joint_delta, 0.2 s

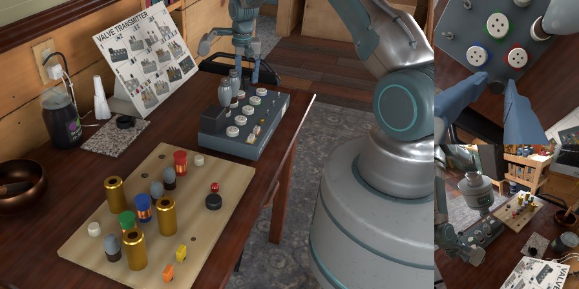R joints 28 56 73 -1 50 27, 628 -322 85, 0 -1 -100, 81 58 0, 36. Torso joints 184. Camera -32 693 696, 48 -64 -59, -80 -60 0

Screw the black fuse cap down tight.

R500490520504494218500
